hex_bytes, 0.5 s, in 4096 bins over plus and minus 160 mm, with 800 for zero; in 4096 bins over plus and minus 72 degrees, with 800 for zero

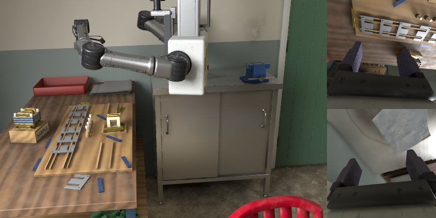R 176 420 2413, 0 100 0, -16 0 -99, 94. L -429 387 1841, 0 100 0, 5 0 -100, 74. Base. Camera 703, -1 35 94, 100 2 0

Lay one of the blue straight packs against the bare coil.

8008008008008008000005E4CEFA9F80180A558EBF800800800
